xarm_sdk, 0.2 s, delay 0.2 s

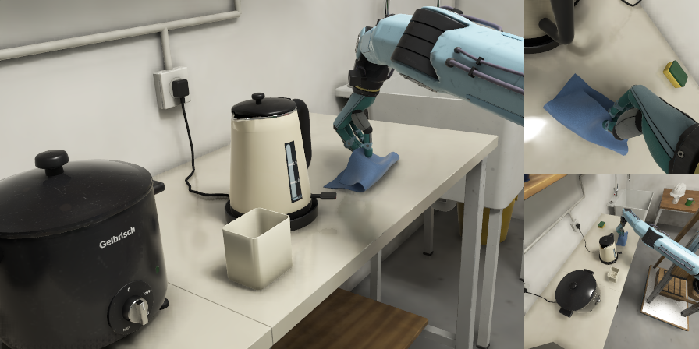R -164 -728 865, -6 37 -93, 15 -92 -37, 0, tips 16 35 124, 20 47 125, 4 47 125, -12 47 122, -28 49 110. Camera 865 -147 1276, -71 -61 -36, -63 78 -7
arm.set_servo_cartesian([-164.3, -727.8, 864.5, -158.0, 0.0, 9.1])
arm.set_gripper_position(0)
arm.move_thumb(15.6, 35.2, 123.9)
arm.move_index(20.2, 47.1, 124.5)
arm.move_middle(4.2, 46.7, 125.2)
arm.move_ring(-12.1, 47.3, 121.8)
arm.move_little(-27.7, 48.7, 109.6)

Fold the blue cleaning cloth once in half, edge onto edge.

arm.set_servo_cartesian([-169.7, -747.6, 858.7, -161.3, 0.0, 9.1])
arm.move_thumb(16.0, 44.5, 120.8)
arm.move_index(19.7, 40.4, 122.3)
arm.move_middle(4.1, 42.9, 123.7)
arm.move_ring(-12.1, 48.0, 121.8)
arm.move_little(-27.6, 49.1, 109.6)
